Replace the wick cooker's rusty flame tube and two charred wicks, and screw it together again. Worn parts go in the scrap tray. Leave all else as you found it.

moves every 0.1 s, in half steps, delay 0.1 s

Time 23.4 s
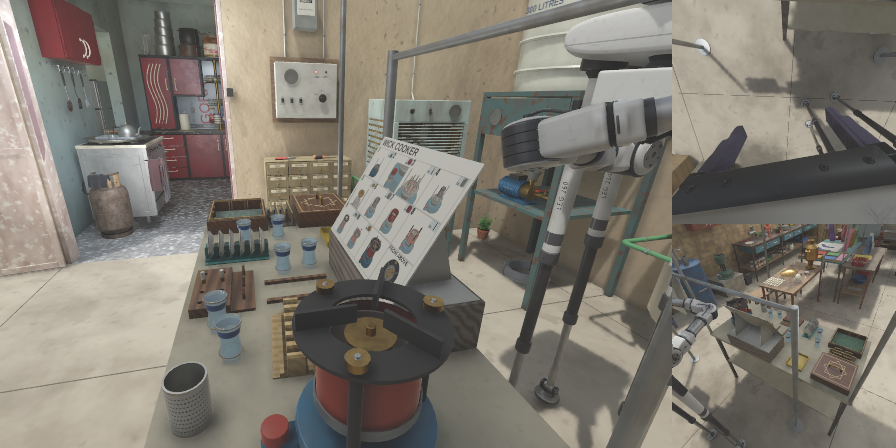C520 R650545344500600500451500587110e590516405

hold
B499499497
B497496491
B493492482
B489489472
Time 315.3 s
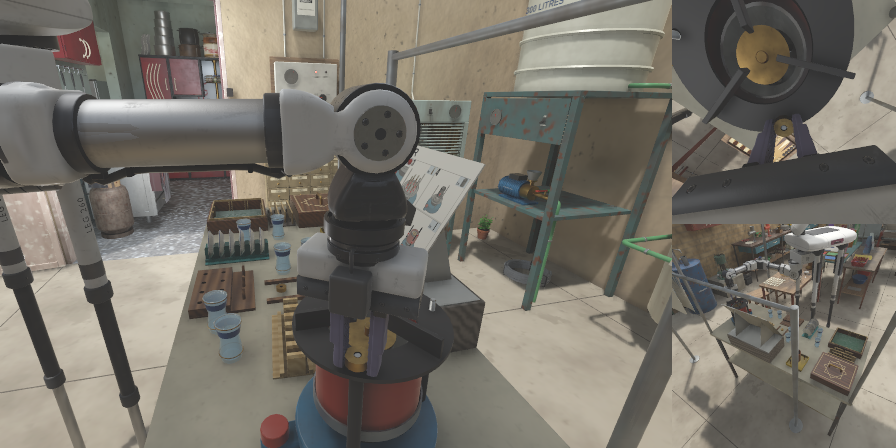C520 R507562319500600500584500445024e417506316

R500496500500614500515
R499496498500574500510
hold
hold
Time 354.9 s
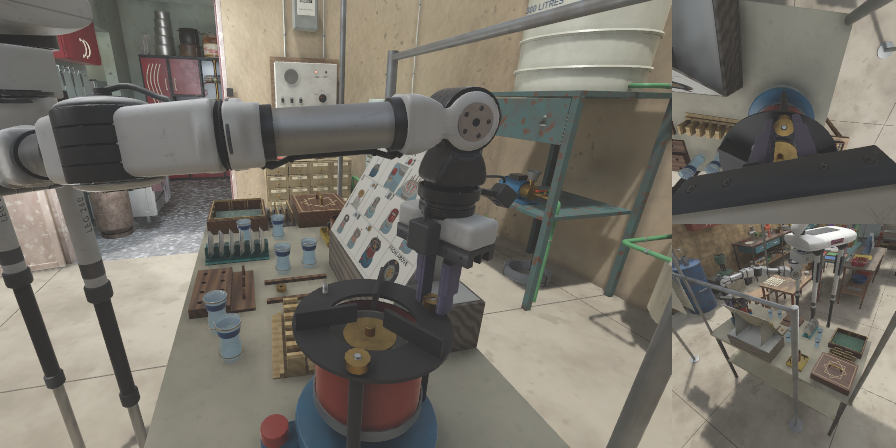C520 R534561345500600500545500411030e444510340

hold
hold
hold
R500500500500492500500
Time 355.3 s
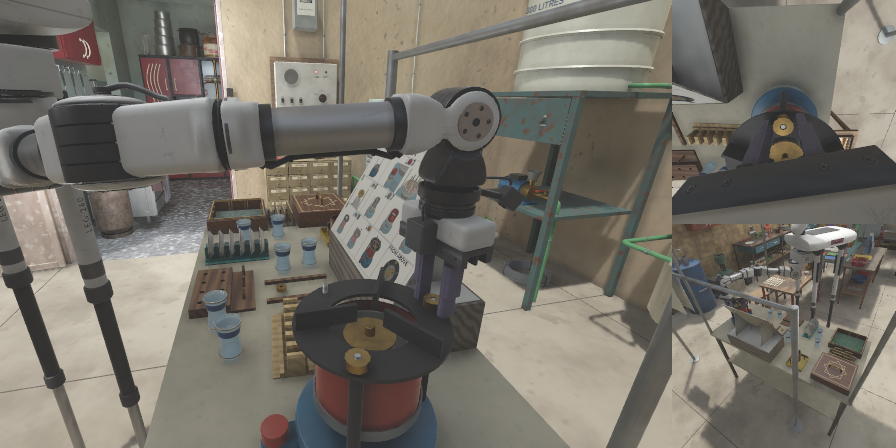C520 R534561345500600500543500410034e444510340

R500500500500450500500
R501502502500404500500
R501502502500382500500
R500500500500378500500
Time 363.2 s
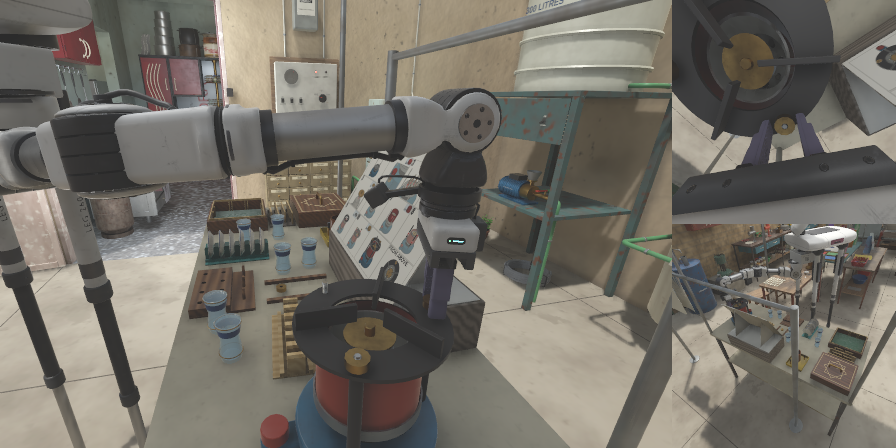C520 R534562345500600500499500600034e444511340

R500500500502378499500
R500500500500378500500
R500500500500378500500
R500500500500378500500
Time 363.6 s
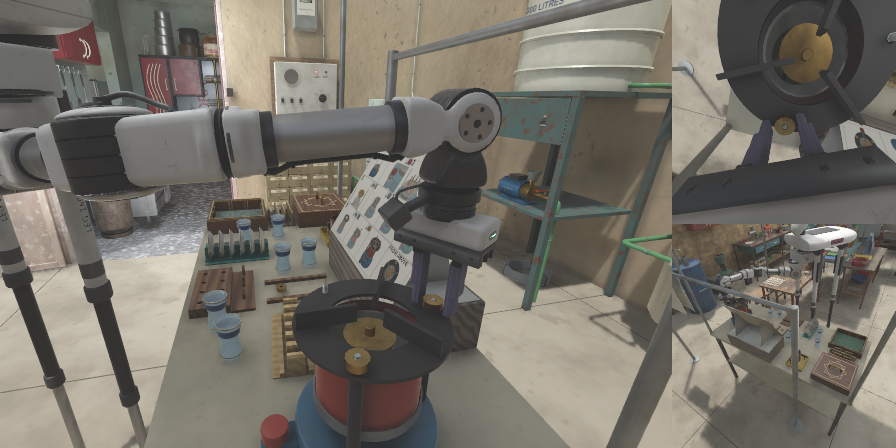C520 R534562345500600500421500561034e444512340

R500500500500378500500
R500500500500378500500
R500500500500378500500
R502500499500378500500
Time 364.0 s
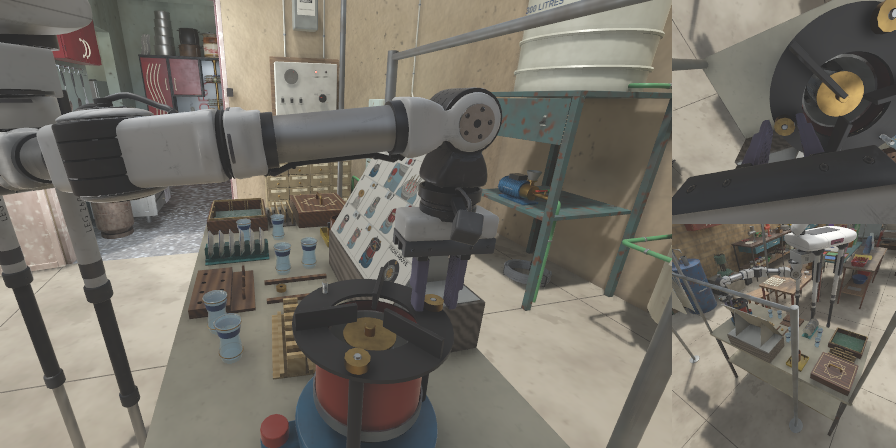C520 R534562345500600500403500477034e444512340

R502500499500378500500
R500500500500386500466
R498500501500428500500
R500500500500472500500
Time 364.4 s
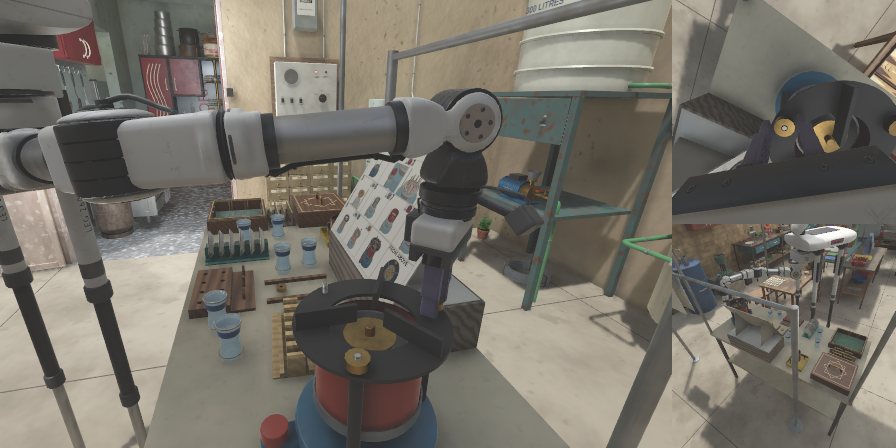C520 R534562345500600500452500412034e445512340

R500500500
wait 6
R499500498
hold
hold
R499500498500550500500
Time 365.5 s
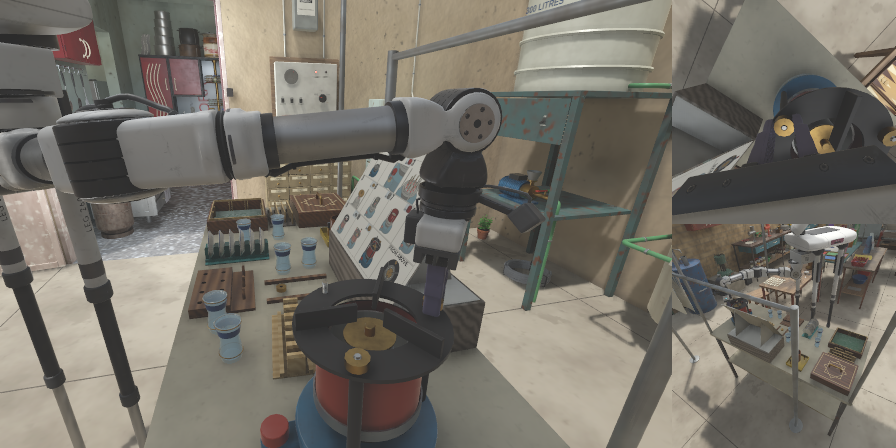C520 R534562345500600500457500410025e445512340

R499500498500600500500e497504499
R499500498500620500500
R499500498500622500500
R500500500500622500500
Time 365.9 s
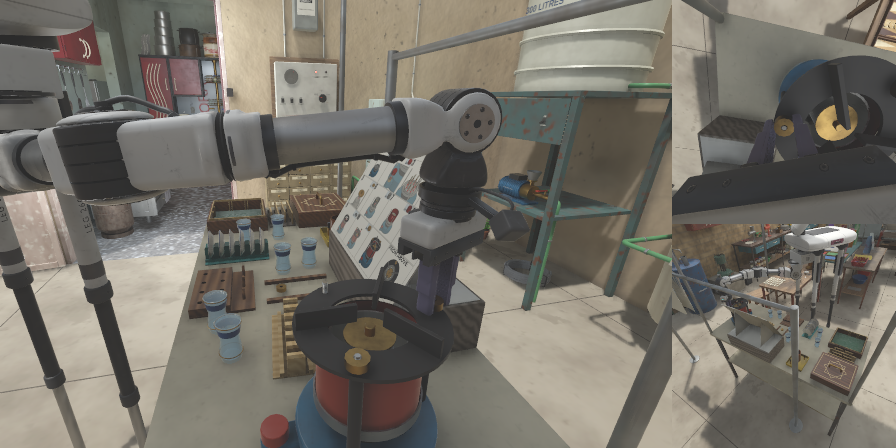C520 R534562345500600500415500448025e445513340

R500500500500622500500
R500500500500622500500
R500500500500622500500
R500500500500622500500
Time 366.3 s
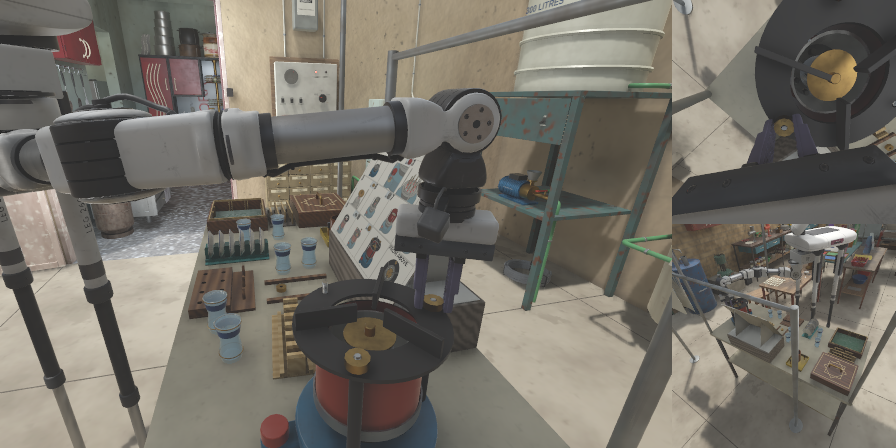C520 R534562345500600500406500534025e444512339

R502500499500622500500
R502500499500624500500
R502500499500624500500
R502500499500622500500e503502501
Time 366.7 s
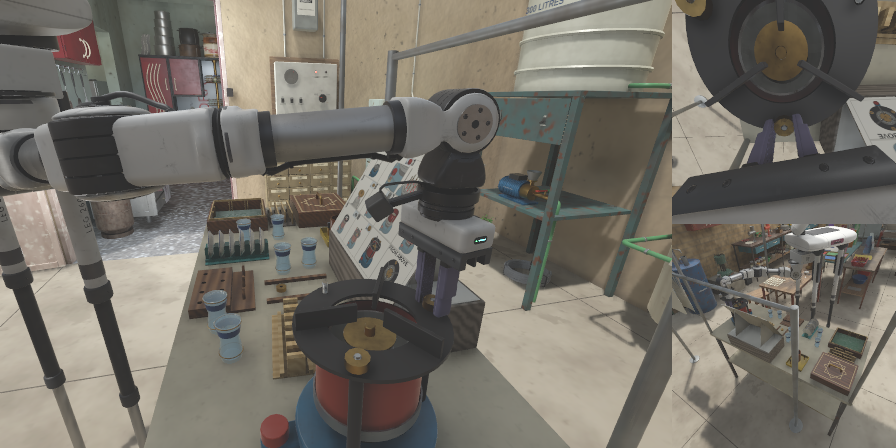C520 R534562345500600500468500595025e444512339

R502500499500622500500
R503500497500622500500
R503502497500622500500
R501502497498622501500
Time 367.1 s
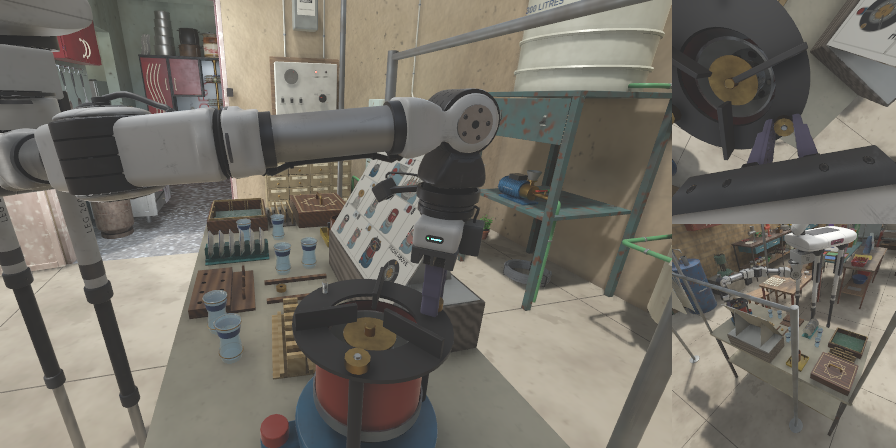C520 R534562345500600501563500578025e444512339

R499502498498622501500
R499502498498622501500
R499502498500624500500
R499502498500624500500
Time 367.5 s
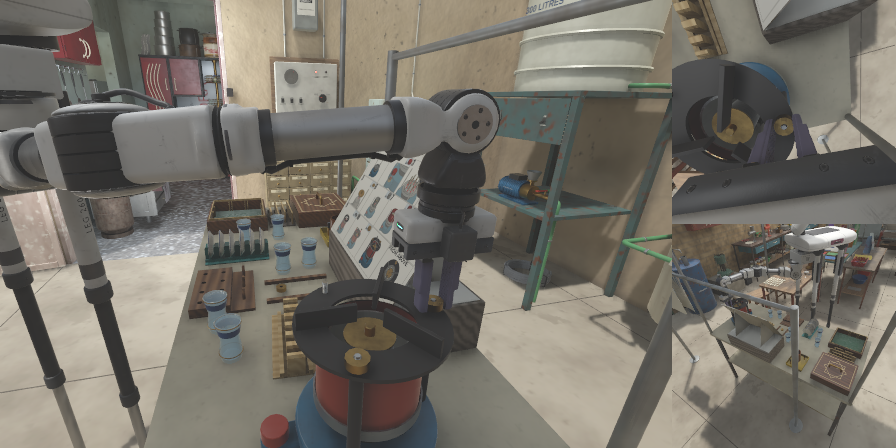C520 R534562345500600500599500510024e444511339

R499502498501622502500
R500502500501622502500
R500500500501614502514e501502502
R500500500501572502510
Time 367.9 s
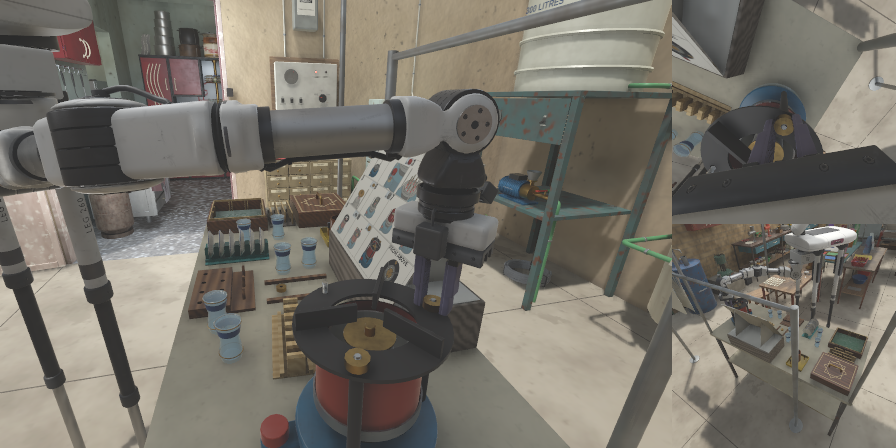C520 R534562345500600500570500428024e444510339

R499500498500528500500
hold
R500500500
hold
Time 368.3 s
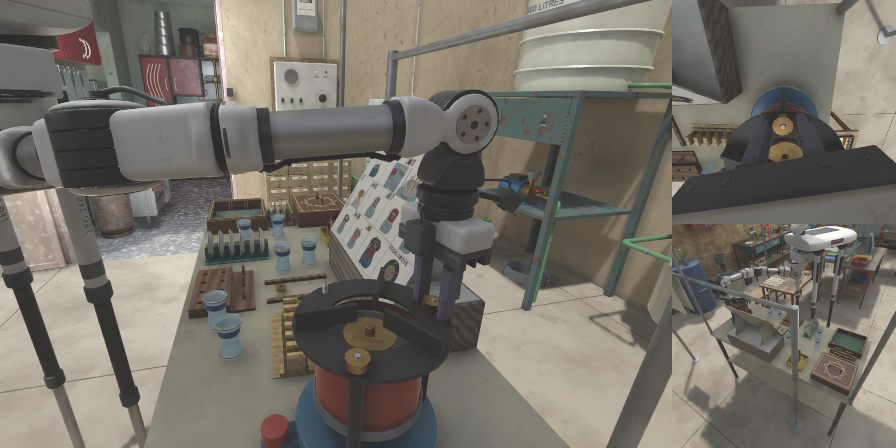C520 R534562345501600500543500410034e444511339

R501500502501490502500
R500500500501450502500
R500500500500406500500
R500500500499382498500
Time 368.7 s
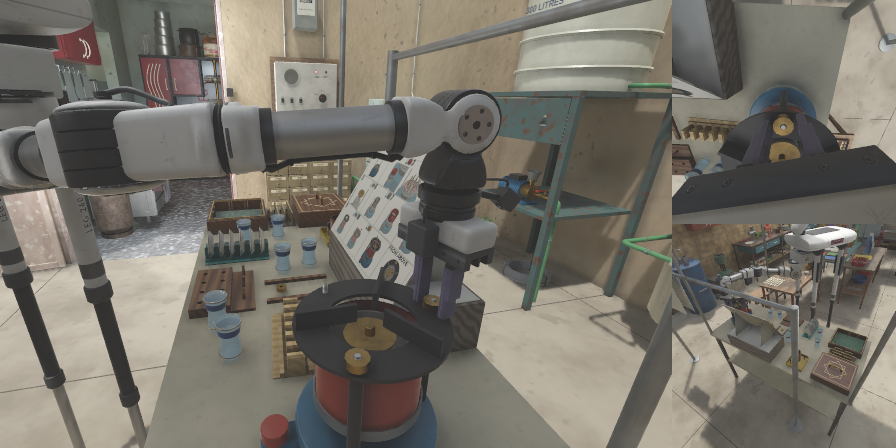C520 R534562345500600500556501417034e444511340

R500500500500378500500
R500500500500378500500
R500500500500378500500
R499500498500378500500
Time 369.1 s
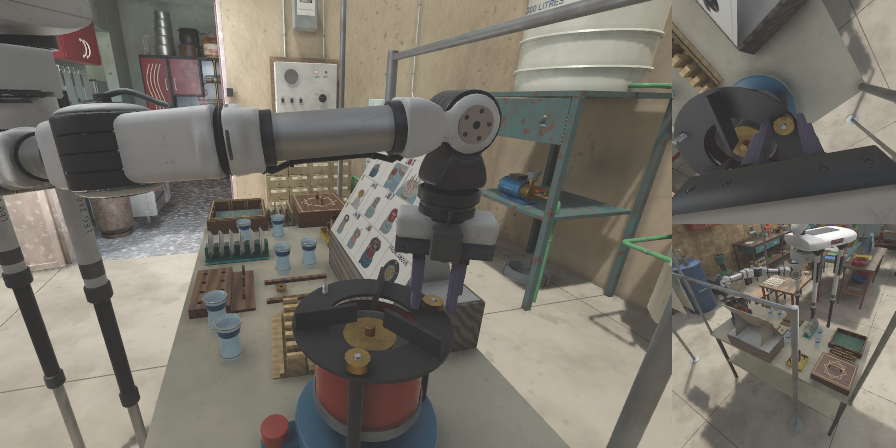C520 R534562345500600500599500490034e444511339

R500500500500378500500
R500500500500378500500
R501500502500378500500
R500500500500378500500
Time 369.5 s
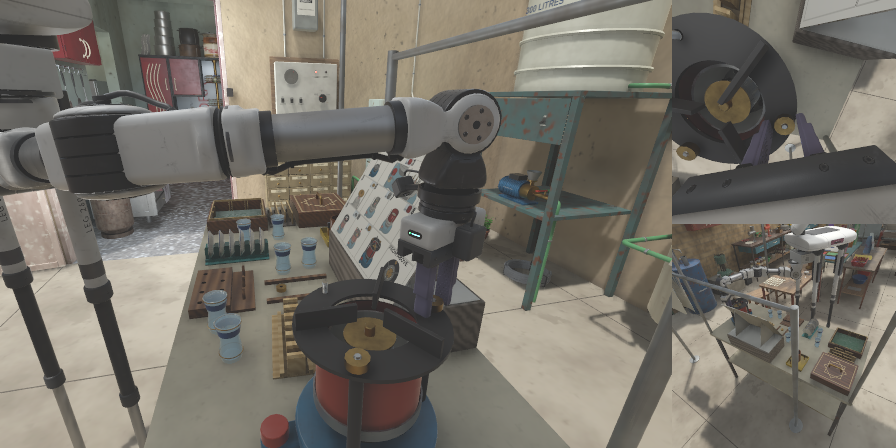C520 R534562345500600500570500571034e444512339

R500500500502378499500
R500500500502378499500
R500502500500378500500
R500502500499378498500
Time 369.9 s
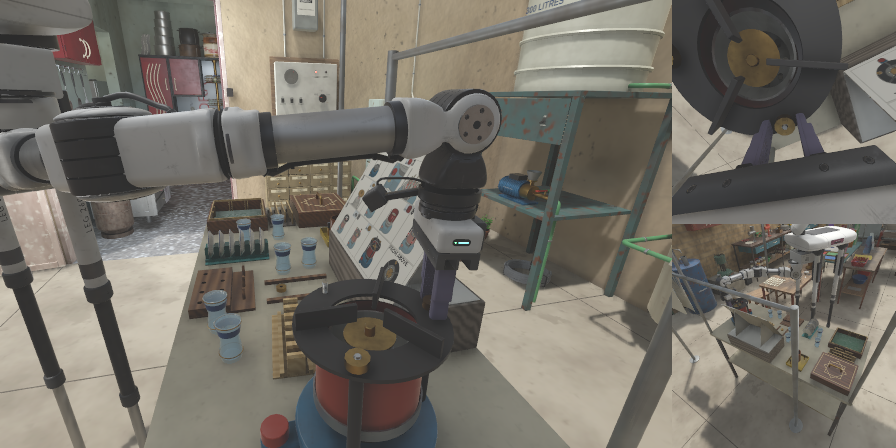C520 R534562345500600500477499597034e444512339

R500500500500378500500
R499498498500378500500
R500500500500378500500
R500500500500378500500
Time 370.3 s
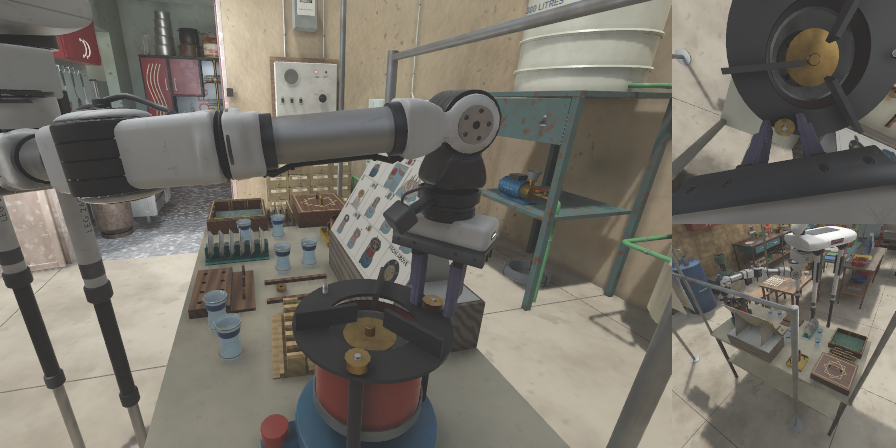C520 R534562345500600500415500552034e444512339

R500500500500378500500
R500500500500378500500
R502500499500378500500
R502500499500378500500
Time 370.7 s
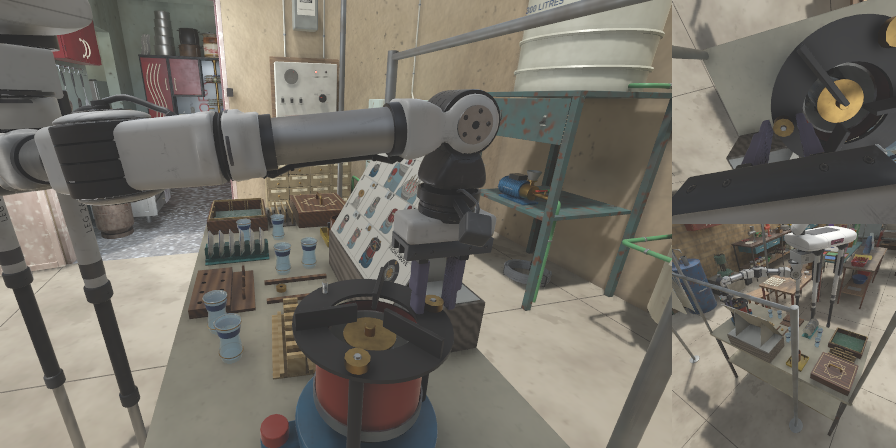C520 R534562345500600500406500466034e444513339

R500500500500386500466
R500500500500426500500
hold
hold
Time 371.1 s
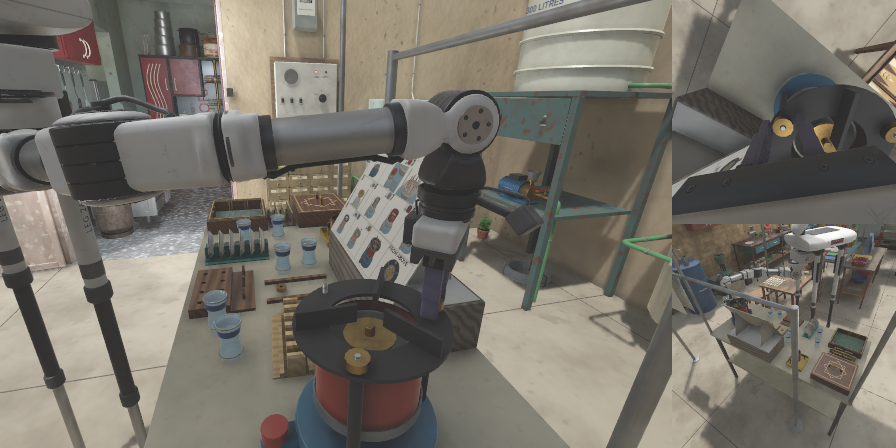C520 R534562345500600500456500410034e444513339

R500500500500500500500
hold
R499500498500508500500
R499500498500550500500
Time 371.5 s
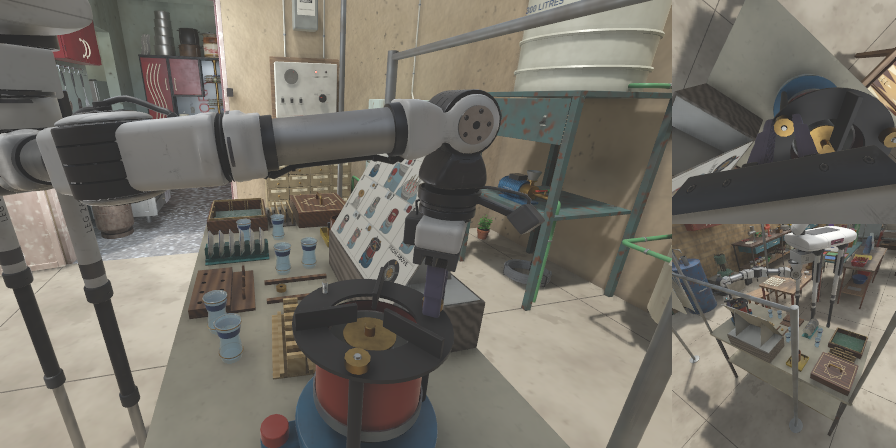C520 R534562345500600500456500410025e444513339

R499500498500594500500
R499500498500616500500
R499500498500618500500
R499500498500618500500
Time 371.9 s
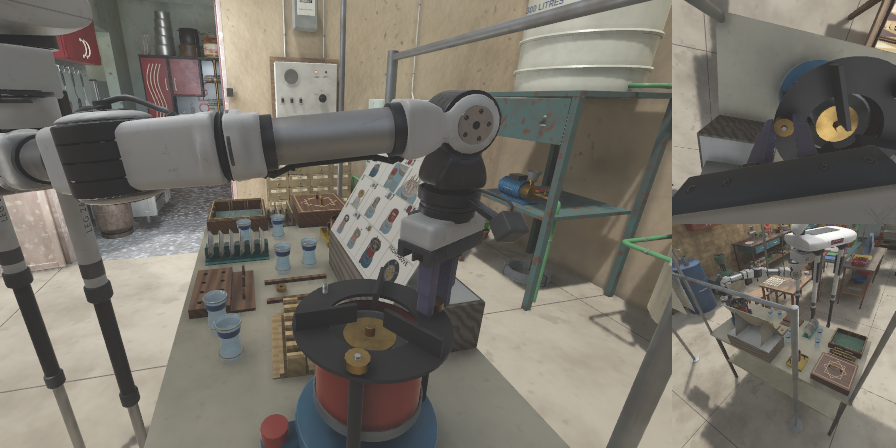C520 R534562345500600500415500447025e444513339

R500500500500620500500e497506499
R500500500500620500500
R500500500500620500500
R502500499500618500500
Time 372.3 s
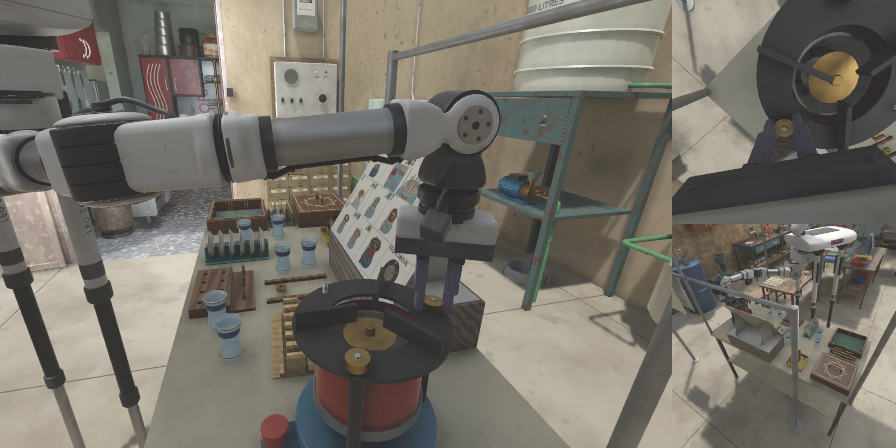C520 R534562345500600500405500531024e444513339

R502500499500618500500
R502500499500620500500
R502500499500620500500
R504500499500620500500
